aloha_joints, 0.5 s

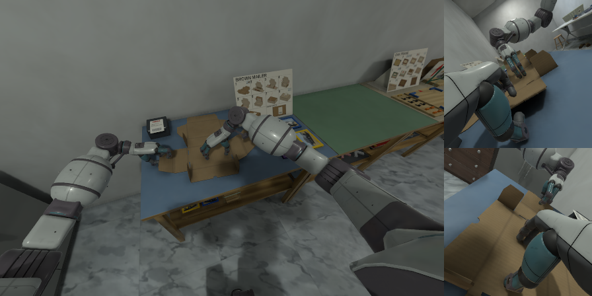R joints 64 35 -47 90 82 -76 -55, 689 -103 22, 0 1 -100, -1 100 1, 84, tips 22 4 153, 30 109 154, 6 108 154. L joints 55 34 -29 76 106 -78 -80, 714 169 22, 0 -46 -89, 0 89 -46, 24, tips 25 -27 133, 25 -89 135, 9 -54 93. Torso joints 484. Base. Head -13 48. Camera 186 -17 646, 65 -15 -75, -23 -97 0
[0.958, 0.592, -0.510, 1.324, 1.843, -1.363, -1.405, 0.20, 0.025, -0.027, 0.133, 0.025, -0.089, 0.135, 0.009, -0.054, 0.093, 1.117, 0.611, -0.821, 1.572, 1.432, -1.322, -0.954, 0.71, 0.022, 0.004, 0.153, 0.030, 0.109, 0.154, 0.006, 0.108, 0.154, 0.484, 0.000, 0.000, 0.000, -0.229, 0.846]

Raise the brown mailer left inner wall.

[1.014, 0.585, -0.539, 1.454, 1.780, -1.339, -1.223, 0.20, 0.024, -0.027, 0.133, 0.025, -0.089, 0.135, 0.009, -0.054, 0.093, 1.112, 0.605, -0.832, 1.554, 1.418, -1.316, -0.962, 0.69, 0.022, 0.006, 0.153, 0.030, 0.109, 0.155, 0.005, 0.109, 0.154, 0.483, 0.000, 0.000, 0.000, -0.228, 0.845]
